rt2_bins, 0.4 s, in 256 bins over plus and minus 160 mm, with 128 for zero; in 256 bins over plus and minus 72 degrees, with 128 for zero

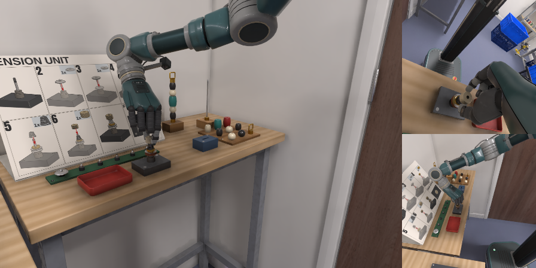R 487 -197 934, -1 1 -100, -92 39 1, 14, tips 15 26 124, 15 67 126, 6 43 75, -10 41 66, -22 39 59. Base. Camera 26 254 1154, 54 -78 -31, -82 -57 2

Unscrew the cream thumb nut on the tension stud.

0 127 128 128 128 128 80 218 128 128 128 128 128 128 128 128 128 128 128 128 128 128 128 128 128 128
